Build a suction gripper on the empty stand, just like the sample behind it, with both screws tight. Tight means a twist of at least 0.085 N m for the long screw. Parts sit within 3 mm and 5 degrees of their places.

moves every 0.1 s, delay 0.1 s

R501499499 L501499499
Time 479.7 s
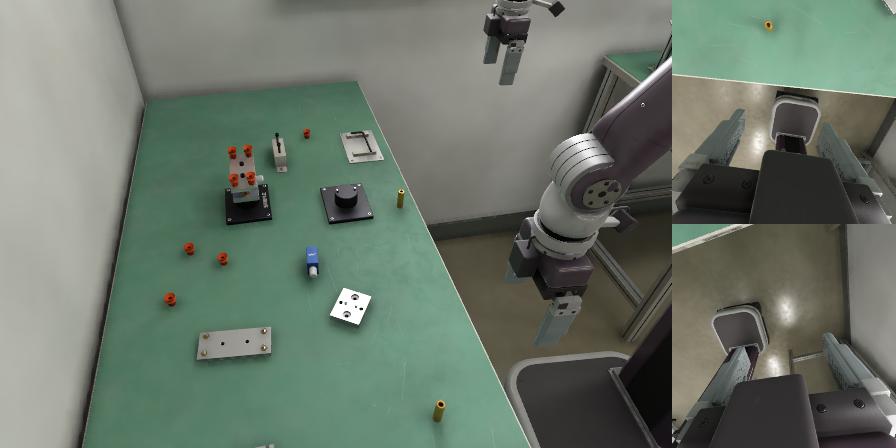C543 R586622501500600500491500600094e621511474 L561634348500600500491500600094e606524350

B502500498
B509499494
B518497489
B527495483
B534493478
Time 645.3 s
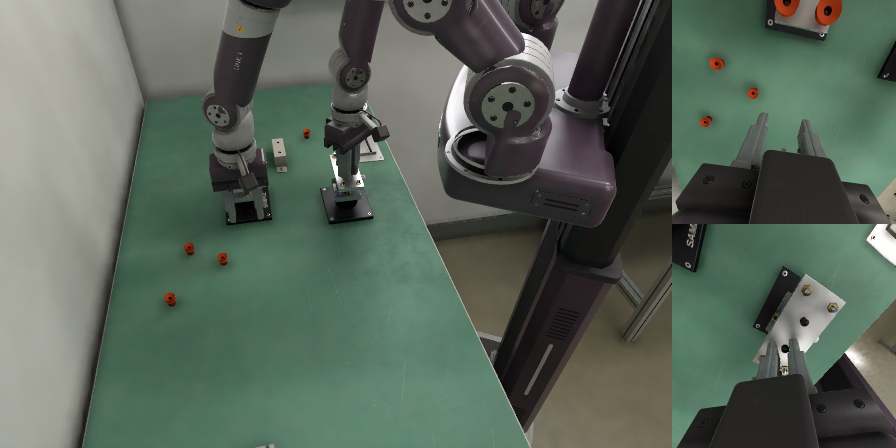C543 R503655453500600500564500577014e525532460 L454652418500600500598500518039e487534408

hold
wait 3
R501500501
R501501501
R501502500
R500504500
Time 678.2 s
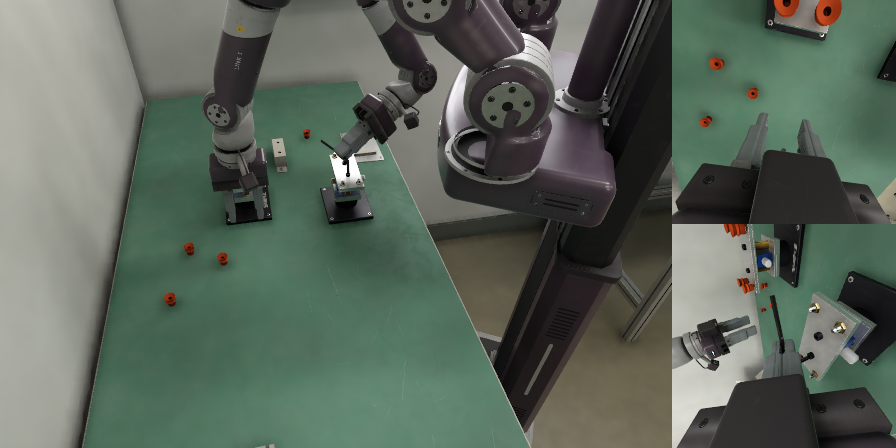C543 R498646458429550451541587528004e513554492 L454652418500600500598500518039e487534408

hold
R501498500
hold
hold
hold
R502493501502498501500 L500500500500498500500
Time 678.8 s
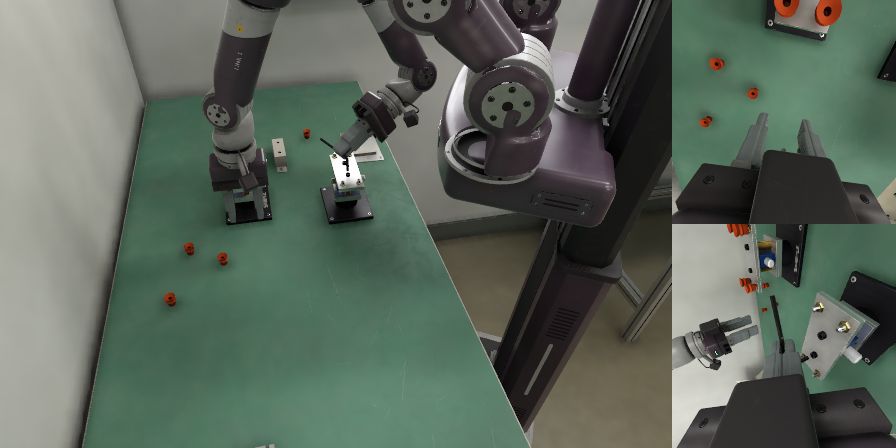C543 R498645458429550451541587528004e513553492 L454652418500600500598500518039e487534408

R502487502504495502500 L499500500500495500500
R502487505506493503500 L499500499500493500500
R502490508508492504500 L498500499500492500503
R503493512510491505500 L497501499500489500500
R503495513511490506500 L496502499500487500495
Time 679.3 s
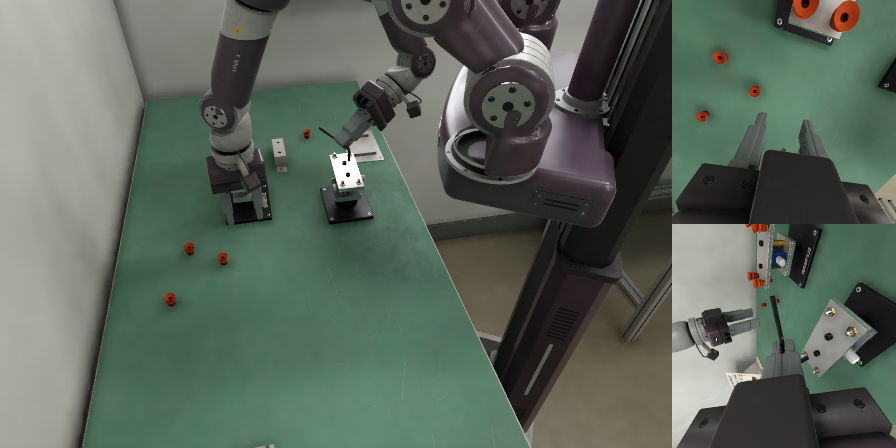C543 R498640461431552449533585542004e516546496 L453653417500600500596500529042e487535408

R503497514512489507500 L497503499500487500500
R503499514512489507500 L497503498500487500500
R503499514512489507500 L497502498500487500500
R503499514512489507500 L496501499500487500500
R503499513513489507500 L496502499500488501500
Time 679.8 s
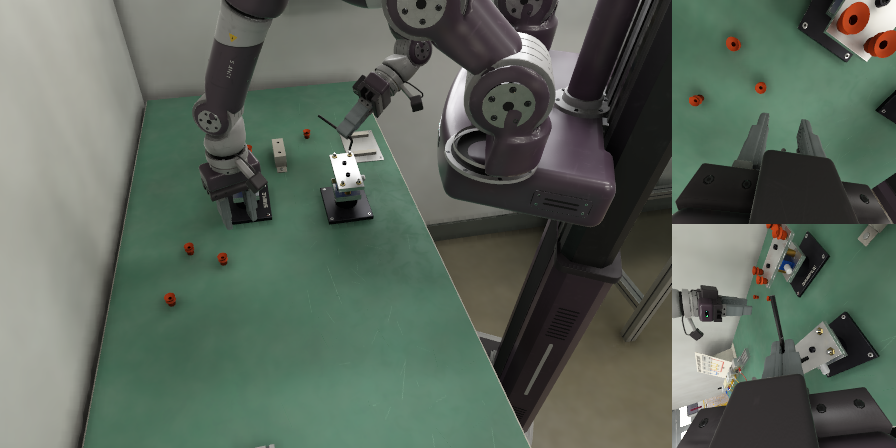C543 R500640468435555447512576564004e521542505 L451654417501600500586499551037e485537408

R503500513513489507500 L497502499500488501503
R503501513513489507500 L497502499500487500500
R503501513512490507500 L496502499500487500494
R503501513512490507500 L496502499500487500500
R504501512513490507500 L497502499500487500500
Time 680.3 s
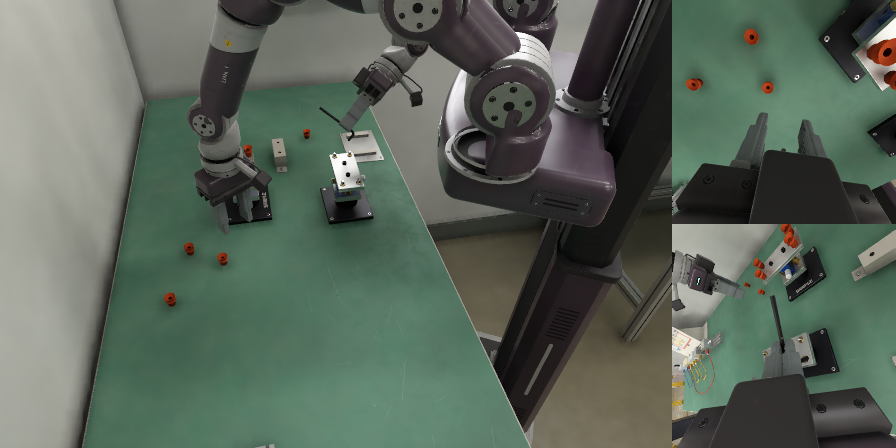C543 R501640475438559448489559580004e526539512 L448656416500600500571500570034e484539407

R504501512513490507500 L497503499500487500500
R504502511513490507500 L497503499500487500500
R504502511513491507500 L496502499500487501500
R505503512514491507500 L497503498500487501500
R505503512514490506500 L497504498500488500503
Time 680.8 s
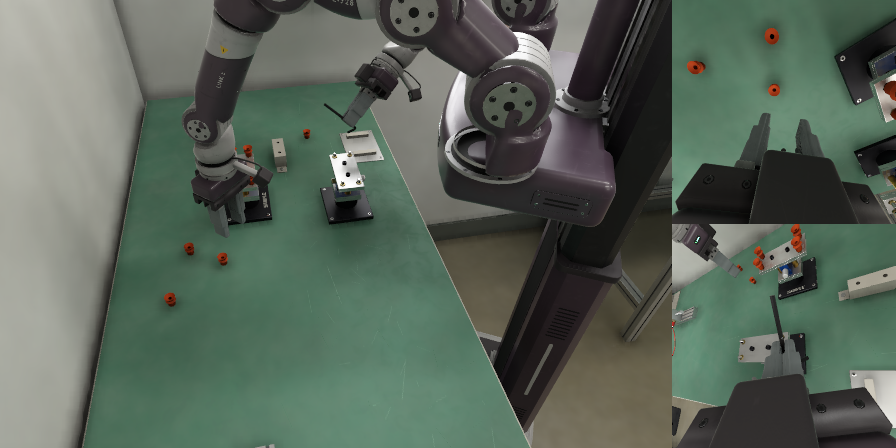C543 R503642482439563452467535588004e530537515 L446658416500600500552500585034e482541407

R505503512513490506500 L497505499500487500500
R505504512513490506500 L496505499500487500500
R506505513513490506500 L497505499500487500494
R505504513514490506500 L496505499500487501500
R505504513514490506500 L497506499500487501500
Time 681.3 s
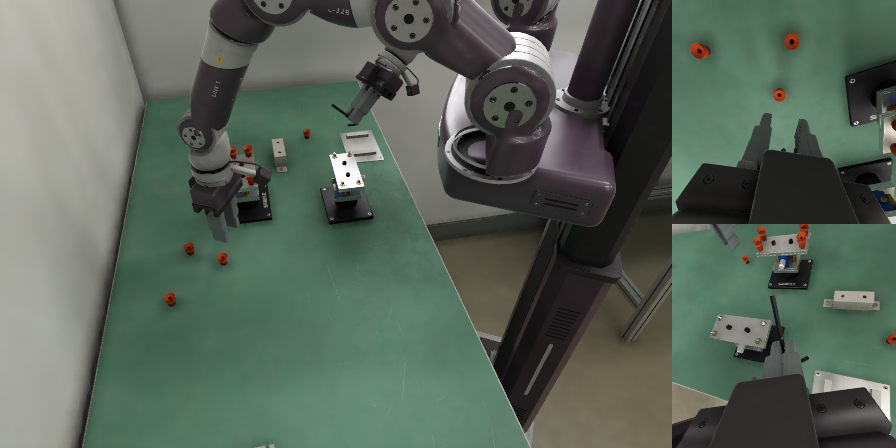C543 R505644489441568457448509585004e534536519 L443661416501600500530500595031e481545407

R505505513514490506500 L497508498500488500500
R505507513513490505500 L496509498500488500500
R504508513513490505500 L497511499500488500500
R504508514514490505500 L497512500500488501503
R505508514514490504500 L497513499500489501500
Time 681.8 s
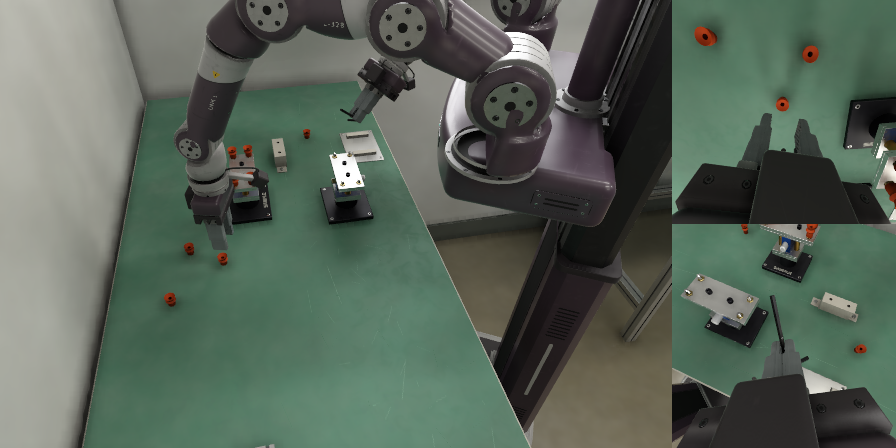C543 R507648496441572463433482572004e537537522 L441666415501600500507500600031e479550407

R506507514514490504500 L497512498500489500497
R506507514514489504500 L498511498500490500500
R506508514514489504500 L499510499500492501500
R506509514513489503500 L499507499501494501500
R506510515513489502500 L500505500501495500500
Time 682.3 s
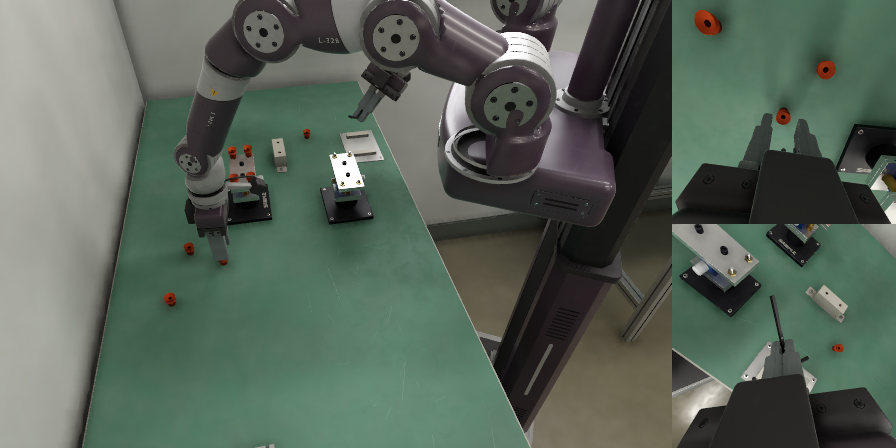C543 R510653504443576470423461550004e540539525 L440673415500600500489500599030e477557406

R505510515514489502500 L500502500500497500500
R505511515514489502500
R505512516513489501500
R505513515513489501500
R505513515513488500500
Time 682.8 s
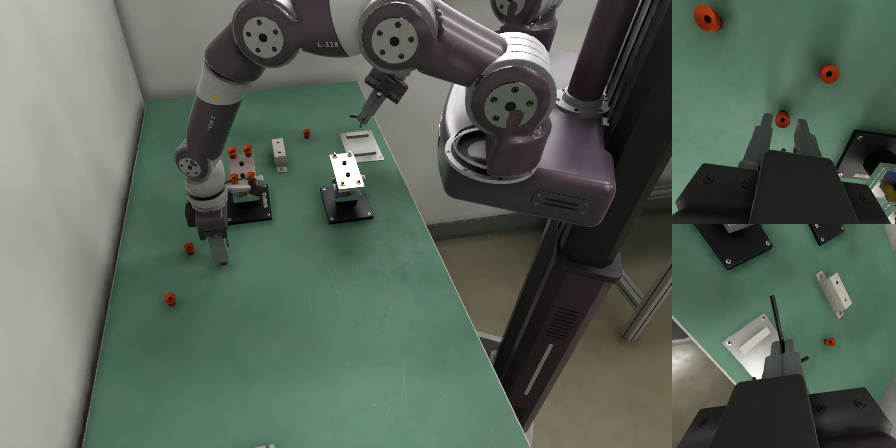C543 R513659512446581477416450522004e543543527 L439674415500600500486500599030e477558406

R505513515512488500500
R505512514512489500500
R505513513511490499500
R504516512509491499500
R503519510507492499500
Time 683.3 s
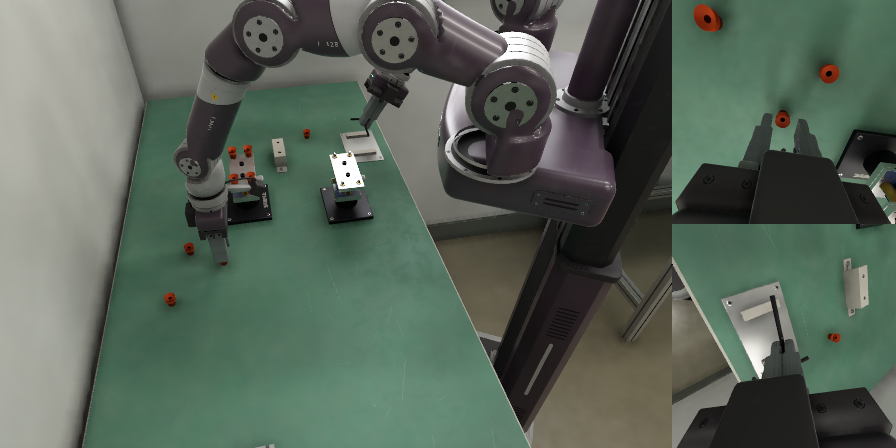C543 R515667520450585484414449493004e544547529 L439674415500600500486500599030e477558406

R503519506505495499500
R502518502
R502513499
R502507499
R501503499
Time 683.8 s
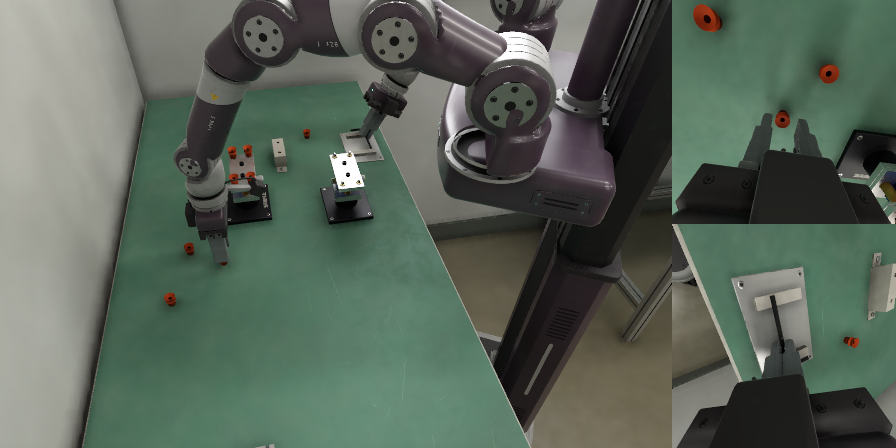C543 R516676522452587486415450485004e544556531 L439674415500600500486500599030e477558406

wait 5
L501499499
hold
hold
hold
hold
R502500500
hold
R501501500 L501499499
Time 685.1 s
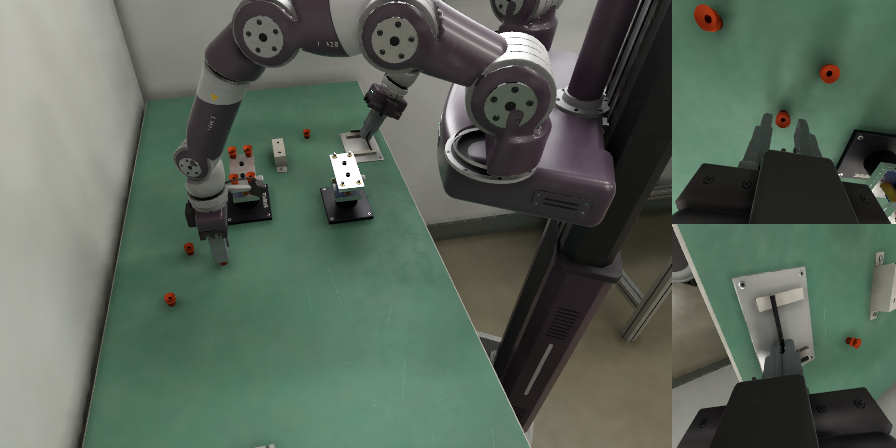C543 R516677522452587486415450485004e544557531 L439674415500600500486500599030e477558406

R500501499
R500501499
R501501499
hold
hold
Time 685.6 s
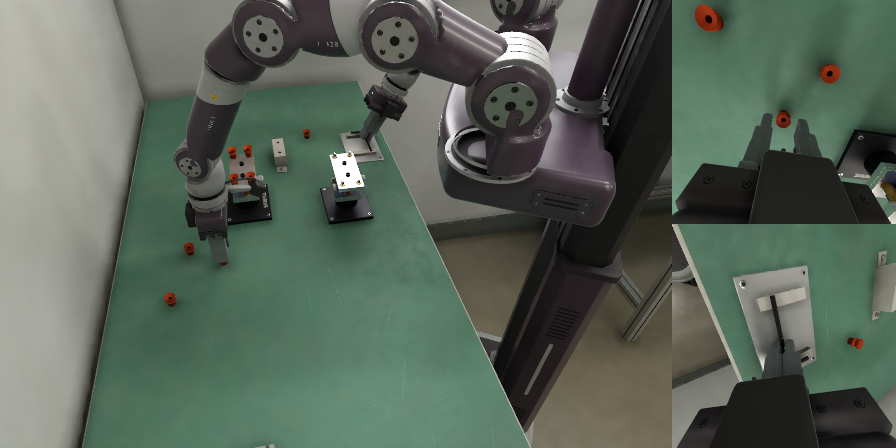C543 R516678522452587486415450485004e543558531 L439674415500600500486500599030e477558406

hold
hold
R501500499
R501500498
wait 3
R501500499500500500514
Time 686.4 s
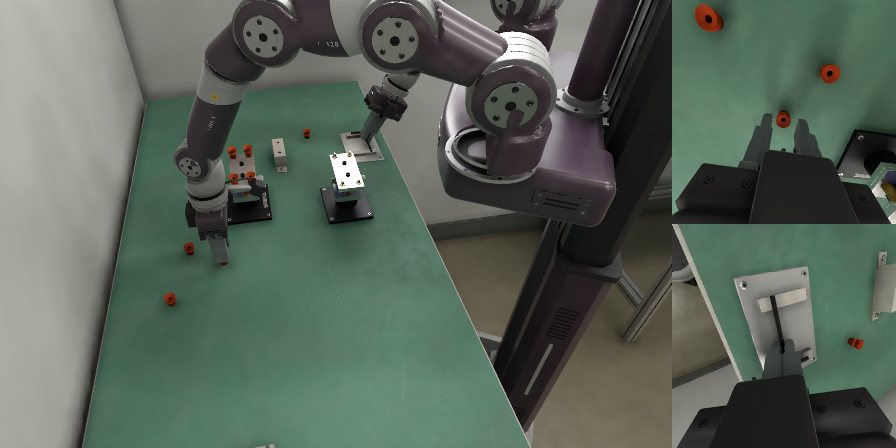C543 R516678522452587486415450485004e543558531 L439674415500600500486500599030e477558406

R501500499500500500505
hold
hold
hold
hold
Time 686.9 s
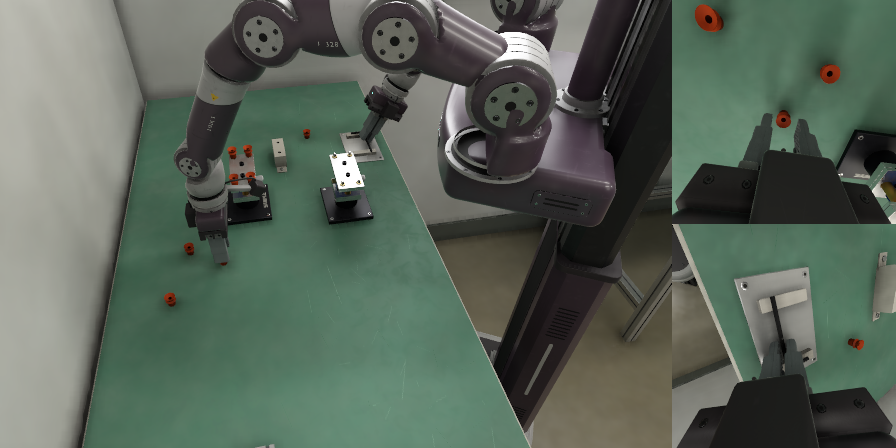C543 R516678522452587486415450485008e543559531 L439674415500600500486500599030e477558406

R501498500
R502496500
R503495500e499497504 Le501501500
R503495500
R503495500500500500504
R503494500
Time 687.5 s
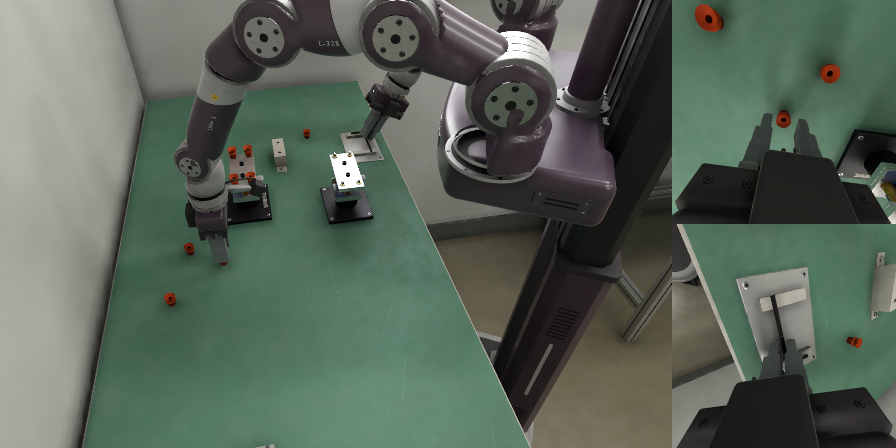C543 R517676522452587486415450485008e544557532 L439674415500600500486500599030e477558406

R503496500
R502498500
hold
hold
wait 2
R500496500500503500500
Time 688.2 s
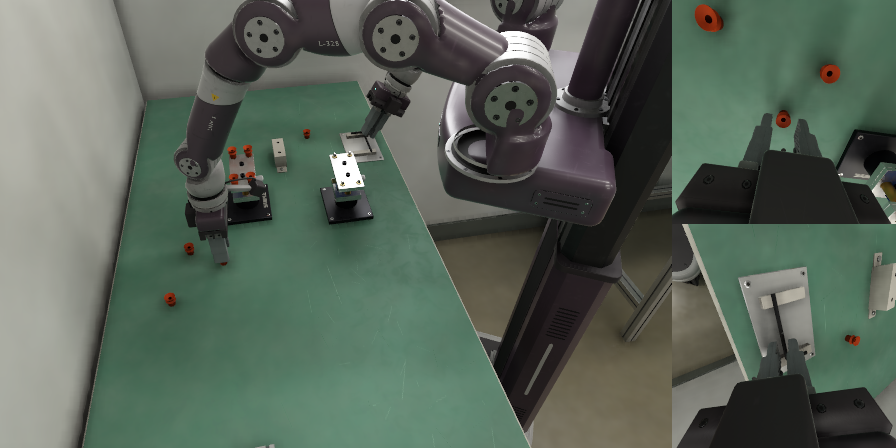C543 R517675522452587486415450485012e544556532 L439674415500600500486500599030e477558406

R500492500501506499500
R499488500501508497500
R498486500501510497505
R497486501501514497500
R495487501500516496500
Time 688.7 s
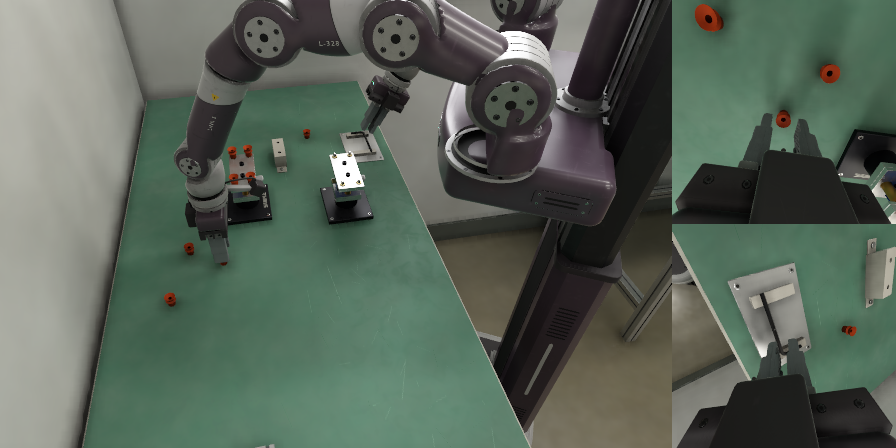C543 R517671523453588492412453494017e543551529 L439674415500600500486500599030e477558406

R492489502500516496500
R490492503500517496500
R490495503499517496500
R489496503498517497505
R488496504498517497500
